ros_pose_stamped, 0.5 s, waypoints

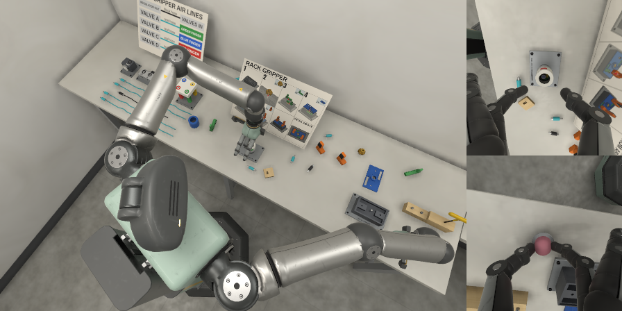R 601 -578 34, 0 0 -100, -49 87 0, 23, tips 0 -23 145, 23 101 131, 0 17 147, -23 101 131. L 509 124 128, -2 1 -100, 97 24 -1, 54, tips 0 36 145, 23 -101 131, 0 -35 146, -23 -101 131. Base. Camera 122 -214 1178, 24 30 -92, 72 -69 -4
right_pose: {position: {x: 0.6010, y: -0.5777, z: 0.0340}, orientation: {x: -0.252, y: 0.968, z: 0.000, w: 0.001}}
right_gripper: {position: 0.0226}
right_thumb: {thumb_x: 0.0000, thumb_y: -0.0232, thumb_z: 0.1448}
right_index: {index_x: 0.0230, index_y: 0.1008, index_z: 0.1308}
right_middle: {middle_x: 0.0000, middle_y: 0.0171, middle_z: 0.1467}
right_ring: {ring_x: -0.0230, ring_y: 0.1009, ring_z: 0.1308}
left_pose: {position: {x: 0.5094, y: 0.1240, z: 0.1282}, orientation: {x: -0.615, y: -0.788, z: 0.001, w: 0.009}}
left_gripper: {position: 0.0537}
left_thumb: {thumb_x: 0.0000, thumb_y: 0.0364, thumb_z: 0.1445}
left_index: {index_x: 0.0230, index_y: -0.1009, index_z: 0.1306}
left_middle: {middle_x: 0.0000, middle_y: -0.0349, middle_z: 0.1464}
left_ring: {ring_x: -0.0230, ring_y: -0.1009, ring_z: 0.1306}
base: {forward: 0.0000, left: 0.0000, turn_left: 0.000}

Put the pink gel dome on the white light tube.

right_pose: {position: {x: 0.5746, y: -0.6026, z: 0.1156}, orientation: {x: -0.406, y: 0.914, z: -0.001, w: 0.005}}
right_gripper: {position: 0.0070}
right_thumb: {thumb_x: 0.0000, thumb_y: -0.0130, thumb_z: 0.1418}
right_index: {index_x: 0.0230, index_y: 0.0894, index_z: 0.1395}
right_middle: {middle_x: 0.0000, middle_y: 0.0050, middle_z: 0.1415}
right_ring: {ring_x: -0.0230, ring_y: 0.0894, ring_z: 0.1394}
left_pose: {position: {x: 0.5096, y: 0.1238, z: 0.1286}, orientation: {x: -0.615, y: -0.788, z: 0.002, w: 0.009}}
left_gripper: {position: 0.0546}
left_thumb: {thumb_x: 0.0000, thumb_y: 0.0375, thumb_z: 0.1445}
left_index: {index_x: 0.0230, index_y: -0.1025, index_z: 0.1297}
left_middle: {middle_x: 0.0000, middle_y: -0.0356, middle_z: 0.1464}
left_ring: {ring_x: -0.0230, ring_y: -0.1024, ring_z: 0.1297}
base: {forward: -0.0001, left: 0.0002, turn_left: 0.000}
